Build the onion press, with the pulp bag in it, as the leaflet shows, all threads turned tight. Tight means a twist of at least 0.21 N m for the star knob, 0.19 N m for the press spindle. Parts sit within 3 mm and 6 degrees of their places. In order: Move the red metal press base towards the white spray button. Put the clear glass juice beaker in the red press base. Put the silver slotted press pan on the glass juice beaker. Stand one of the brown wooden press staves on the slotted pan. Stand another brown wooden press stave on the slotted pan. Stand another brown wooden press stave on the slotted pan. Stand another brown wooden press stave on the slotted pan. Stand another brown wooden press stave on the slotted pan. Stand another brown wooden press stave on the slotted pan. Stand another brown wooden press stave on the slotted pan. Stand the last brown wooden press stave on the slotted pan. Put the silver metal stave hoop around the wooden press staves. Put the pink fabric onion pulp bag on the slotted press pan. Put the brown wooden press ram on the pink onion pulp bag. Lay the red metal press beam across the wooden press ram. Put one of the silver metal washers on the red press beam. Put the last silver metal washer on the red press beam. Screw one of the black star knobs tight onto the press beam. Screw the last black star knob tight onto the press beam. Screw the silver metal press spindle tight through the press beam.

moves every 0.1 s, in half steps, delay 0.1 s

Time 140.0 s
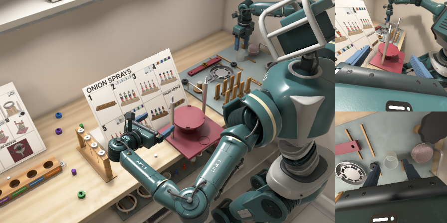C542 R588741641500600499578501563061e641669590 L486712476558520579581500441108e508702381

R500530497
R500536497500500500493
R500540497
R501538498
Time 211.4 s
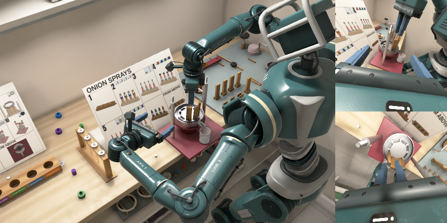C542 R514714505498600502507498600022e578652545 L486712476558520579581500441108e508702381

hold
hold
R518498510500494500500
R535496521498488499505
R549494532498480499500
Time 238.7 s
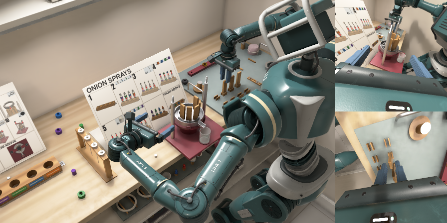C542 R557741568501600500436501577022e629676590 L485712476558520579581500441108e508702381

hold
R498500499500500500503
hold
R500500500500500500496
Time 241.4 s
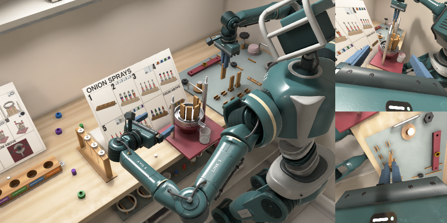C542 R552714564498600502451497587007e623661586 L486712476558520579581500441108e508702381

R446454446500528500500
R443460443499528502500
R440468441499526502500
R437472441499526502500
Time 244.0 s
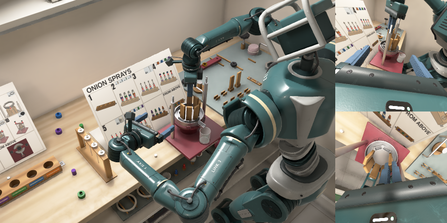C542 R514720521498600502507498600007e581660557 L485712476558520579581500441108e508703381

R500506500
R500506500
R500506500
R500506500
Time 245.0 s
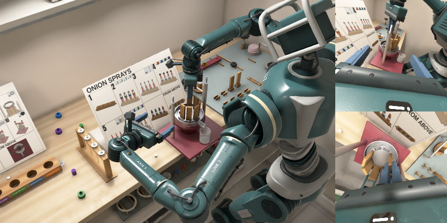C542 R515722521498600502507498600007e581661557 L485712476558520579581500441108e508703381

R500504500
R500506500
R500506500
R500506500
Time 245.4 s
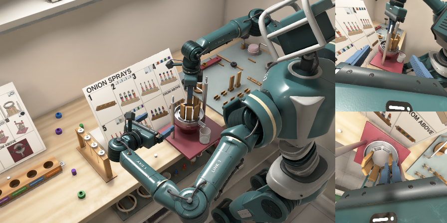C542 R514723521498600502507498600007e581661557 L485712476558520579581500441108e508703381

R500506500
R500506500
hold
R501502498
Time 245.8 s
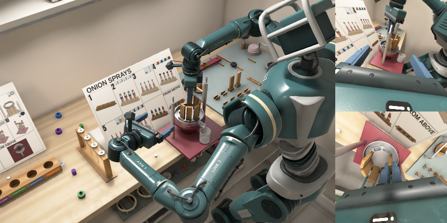C542 R514724521498600502507498600007e581662557 L486712476558520579581500441108e508703381

hold
hold
hold
R502500501
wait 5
R501498498
hold
hold
hold
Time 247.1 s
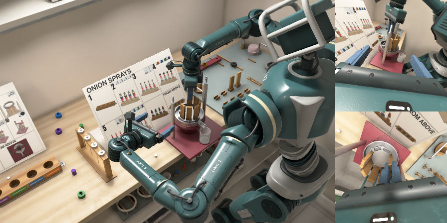C542 R515724521498600502507498600007e581661557 L485712476558520579581500441108e508703381

R502500501500500500512
hold
hold
hold
hold
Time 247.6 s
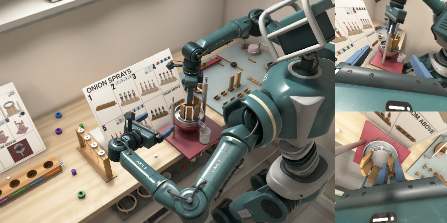C542 R515724522498600502507498600019e581661558 L486712476558520579581500441108e508703381

hold
R503482500
R504462501500498500503
R508452506
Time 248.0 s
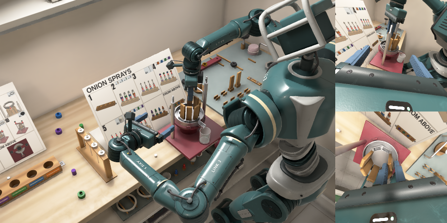C542 R515721522498600502507498600019e582660558 L485712476558520579581500441108e508703381

R514456514500496500503
R519466524498486499500
R523476532498474499500
R527486537497468497500
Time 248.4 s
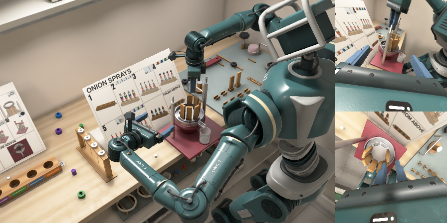C542 R518713525498600501500499600024e586656562 L485712476558520579581500441108e508703381

R530492540498468496500
R537498543500468497500
R544500544498468499506
R551504544498468499500
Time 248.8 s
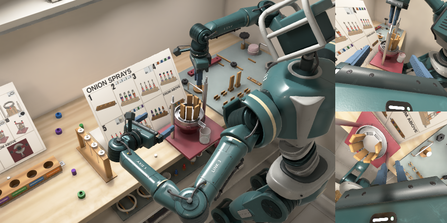C542 R525712534499600500476500597024e594657570 L485712476558520579581500441108e508703381

R559506545501468498500
R565510547501468498497
R566512551500470500500
R564514557498478499500
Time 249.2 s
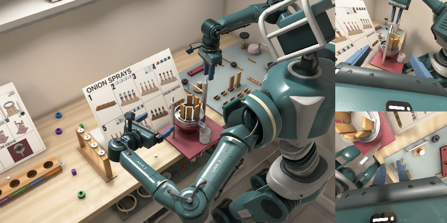C542 R538713543500600500454500589027e607660580 L485712476558520579581500441108e508703381

R562516560498486499500
R558518562501488498500e568510530
R553520564501490498500
R554520567500490500500
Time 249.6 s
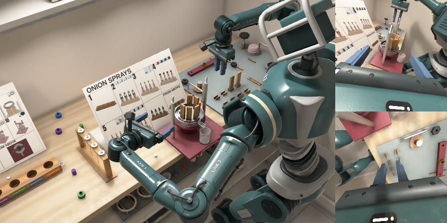C542 R549716554500600500445500583027e618662585 L486712476558520579581500441108e508702381

R552524566500490500500
R548526562501490498500
R544532554501490498503
R536546542
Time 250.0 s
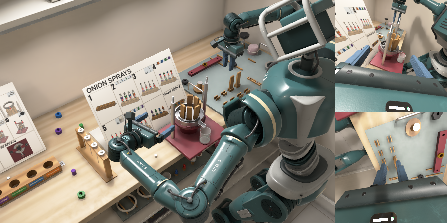C542 R561722570500600500438500578027e636668590 L486712476558520579581500441108e509702381

R527558530500498500494
R516564518
R510564510500500500494e507522503
R505560504 Le500502500
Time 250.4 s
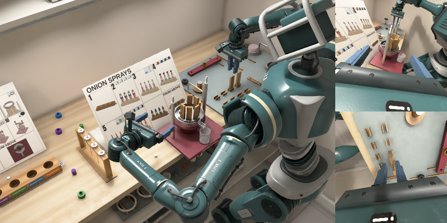C542 R566734576500600500436500577020e640674591 L486712476558520579581500441108e509702381

R502548501
R501530498
hold
hold
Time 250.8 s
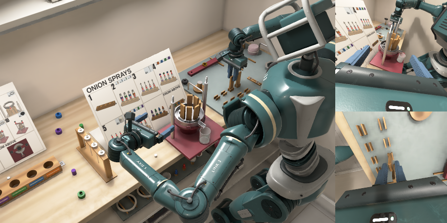C542 R567742576500600500437500577020e640677591 L485712476558520579581500441108e509702381

hold
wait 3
R499500502
hold
hold
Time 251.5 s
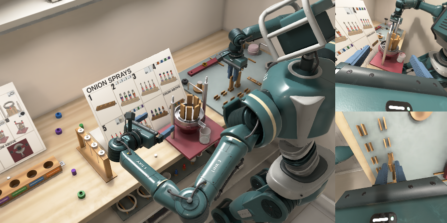C542 R567742576500600500437500577020e640677591 L485712476558520579581500441108e508702381

hold
R500500500500500500494
hold
R500500500500500500495
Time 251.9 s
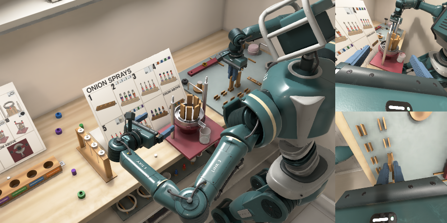C542 R567742576500600500437500577014e640677591 L485712476558520579581500441108e508702381

hold
R500500500500500500497
hold
hold
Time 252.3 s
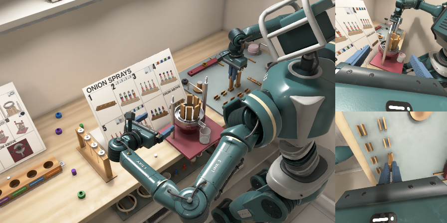C542 R567742576500600500437500577007e640677591 L486712476558520579581500441108e508702381

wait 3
R500478500
R500456500
R498440499
R497432497e501464496
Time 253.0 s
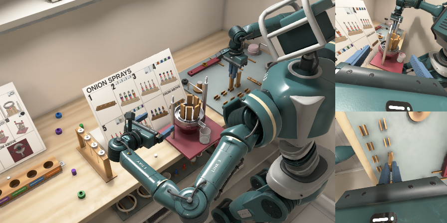C542 R567736576500600500437500577007e640674591 L485712476558520579581500441108e509702381

R494428495502500501500
R489426491503500503500
R480430481503500503500
R469438472
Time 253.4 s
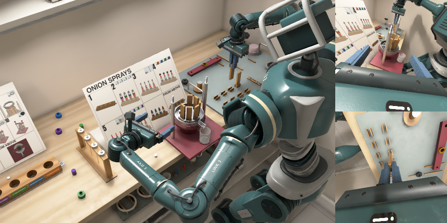C542 R565721574499600501437498577007e639666590 L486712476558520579581500441108e508703381

R456448462500498500500
R447456454
R444464449
R440468446e429470476
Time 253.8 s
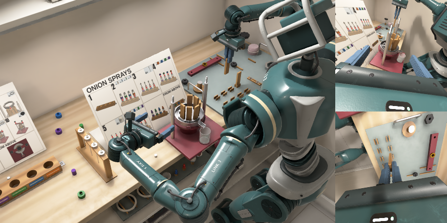C542 R555711566498600502436498577007e626661587 L486712476558520579581500441108e508703381

R437470444
R439472442
R437474441502498501500
R438476440
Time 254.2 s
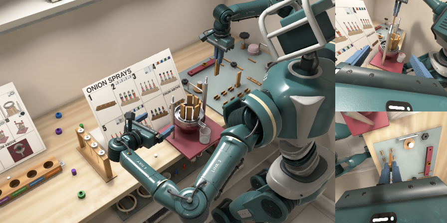C542 R542704554499600502436498577007e611655580 L485712476558520579581500441108e508702381

R438480440
R438484440
R437488438
R435492437
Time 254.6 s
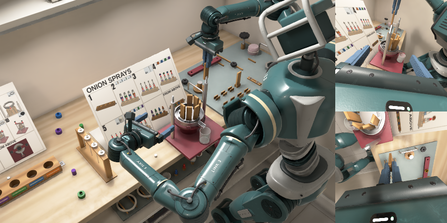C542 R531701543499600502435497576007e600653573 L486712476558520579581500441108e508702381

R435494437
R437498438
R440506444500498500500
R448518450
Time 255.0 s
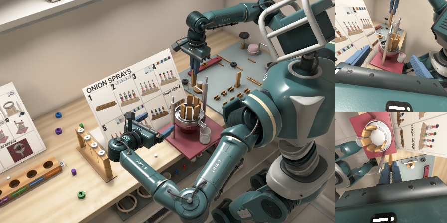C542 R516699527499600502435497576007e583654556 L485712476558520579581500441108e508702381

R461534463
R472548474
R486558486
R494564492
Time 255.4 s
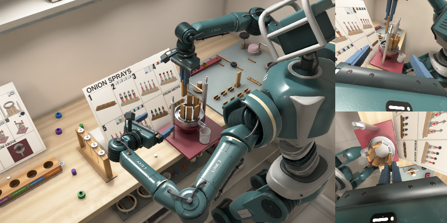C542 R508707520499600502435498576007e577659550 L486712476558520579581500441108e509702381

R498558496
R501550498
R501530498
hold
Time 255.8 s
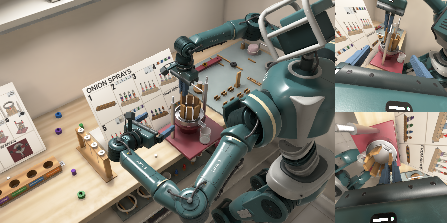C542 R508719519499600502435497576007e576663552 L485712476558520579581500441108e508702381

R500500500
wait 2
R500500500
R500502500
R501504498
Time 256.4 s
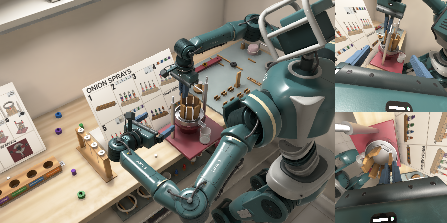C542 R508719519498600502435497576007e576664552 L485712476558520579581500441108e509702381

R501504498
R501506498
R501506498
R500506500
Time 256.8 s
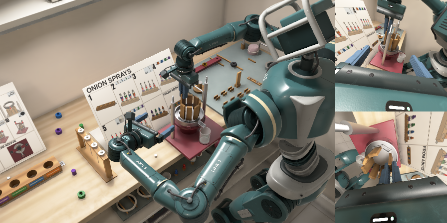C542 R508721519499600502435497576007e576664552 L485712476558520579581500441108e509702381

R500506500
R500506500
R500506500
hold
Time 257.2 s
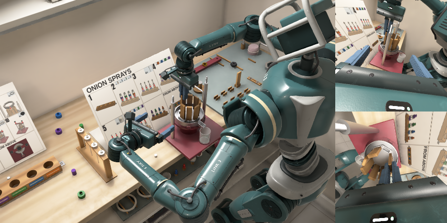C542 R508722519499600502435497576007e576664552 L485712476558520579581500441108e509702381

R500502500
R500502500
hold
hold
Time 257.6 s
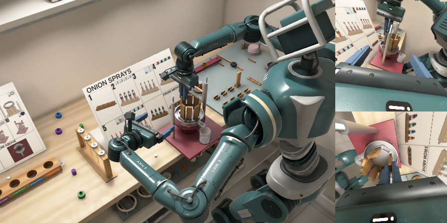C542 R508722519498600502435497576007e576665552 L485712476558520579581500441108e508702381

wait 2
R500502500
R500504500
R500506500
R500506500
R500506500
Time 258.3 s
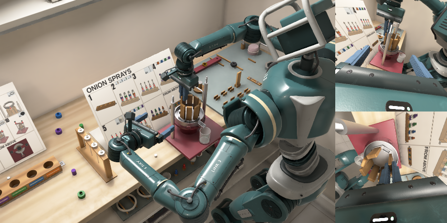C542 R508723519498600502435497576007e576665552 L485712476558520579581500441108e509702381

R500506500
R500506500
R500506500
hold
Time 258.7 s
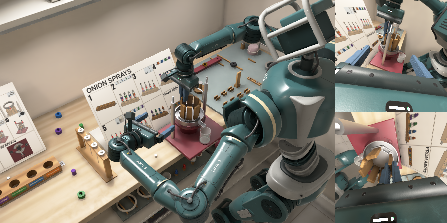C542 R508724519498600502435497576007e576666552 L486712476558520579581500441108e509702381

hold
R500504500
R499502502
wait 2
R500502500
hold
R500502500500500500512
hold
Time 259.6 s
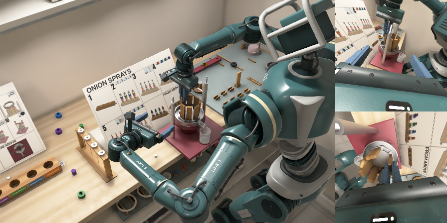C542 R508724519498600502435497576007e576666552 L486712476558520579581500441108e509702381

hold
hold
hold
hold
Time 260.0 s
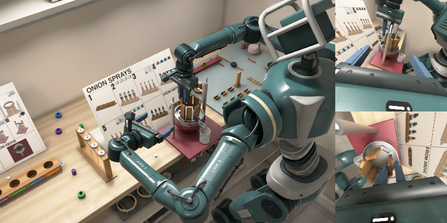C542 R508724519499600502435497576019e576666552 L486712476558520579581500441108e508702381

R502480501
R506462505500500500503
R516452513
R526454521500500500503
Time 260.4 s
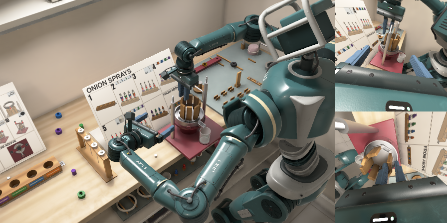C542 R509720520498600502435497576022e577664553 L485712476558520579581500441108e508702381

R541462536498500499500
R550472546497502497500e546476551
R561484555497502497500
R566492559497502497500
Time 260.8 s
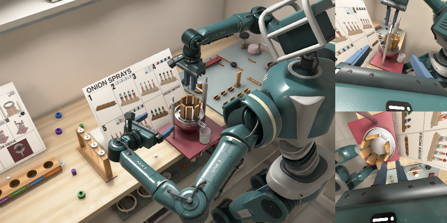C542 R518712528499600501435499576025e587658564 L485712476558520579581500441108e509702381

R570500557
R572504554498500499505
R575510553500500497500
R574512555500502497497
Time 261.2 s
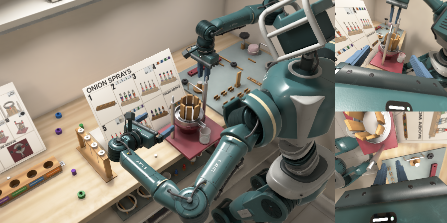C542 R533712540499600500436500577030e602658576 L485712476558520579581500441108e509702381

R570512557
R564512560
R562514563
R561516565
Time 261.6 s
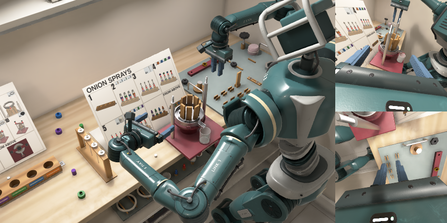C542 R547715552500600500436500577026e618661585 L486712476558520579581500441108e509702381

R561518565e578510522
R559518566
R559516566
R559518566
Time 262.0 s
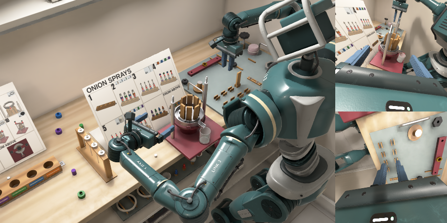C542 R560718566500600500436500577026e634664589 L485712476558520579581500441108e508703381

R556522564
R551530557500500500503
R541542544
R532554534500500500495
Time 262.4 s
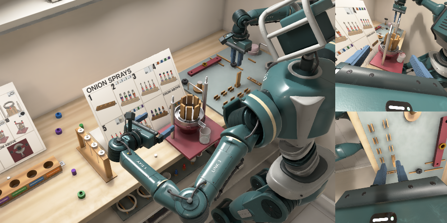C542 R571724579500600499436500577029e647669590 L486712476558520579581500441108e508703381

R521562522
R513566513501502498496e509522502
R506562505
R502552501
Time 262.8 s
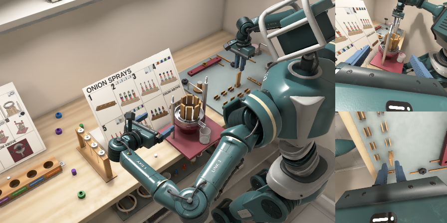C542 R576737583501600500437501577021e650674591 L486712476558520579581500441108e508703381

R500530500
hold
R500500500
hold
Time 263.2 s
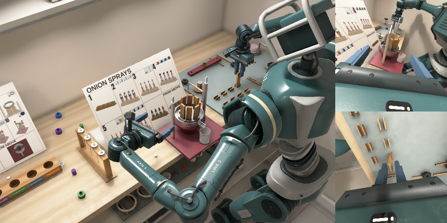C542 R576742583501600500437501577021e650676591 L485712476558520579581500441108e508703381

R500500500500500500494
hold
hold
R500500500500500500495
hold
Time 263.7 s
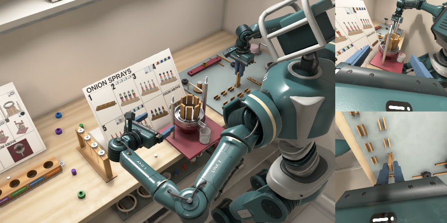C542 R576742583501600500437501577010e650676591 L485712476558520579581500441108e508703381

R500500500500500500497
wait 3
R500500500500500500497
hold
hold
R500480500
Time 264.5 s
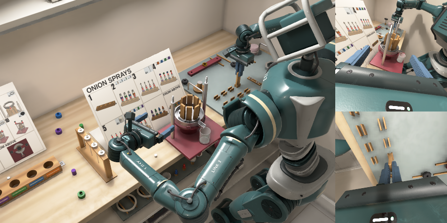C542 R576742583501600500437501577007e650676591 L485712476558520579581500441108e508703381

R500458500
R498440499502498501500
R498432499502494501500
R495426496502488501500
